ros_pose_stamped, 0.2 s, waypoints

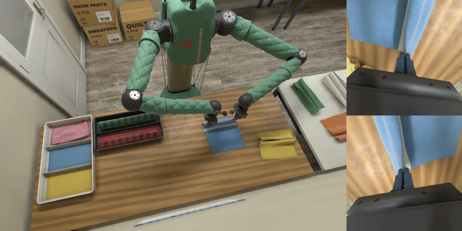R 645 24 84, 10 0 -99, 99 0 10, 4. L 642 233 83, 10 0 -99, -99 -1 -10, 4. Base. Camera 1083 -339 1272, -42 9 -90, 21 98 1
right_pose: {position: {x: 0.6453, y: 0.0243, z: 0.0841}, orientation: {x: 0.704, y: 0.708, z: 0.036, w: 0.037}}
right_gripper: {position: 0.0039}
left_pose: {position: {x: 0.6424, y: 0.2330, z: 0.0833}, orientation: {x: -0.710, y: 0.702, z: -0.035, w: 0.036}}
left_gripper: {position: 0.0037}
base: {forward: 0.0000, left: 0.0000, turn_left: 0.000}

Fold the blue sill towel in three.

right_pose: {position: {x: 0.6698, y: 0.0256, z: 0.0747}, orientation: {x: 0.705, y: 0.709, z: 0.020, w: 0.022}}
right_gripper: {position: 0.0043}
left_pose: {position: {x: 0.6671, y: 0.2330, z: 0.0737}, orientation: {x: -0.711, y: 0.703, z: -0.019, w: 0.020}}
left_gripper: {position: 0.0042}
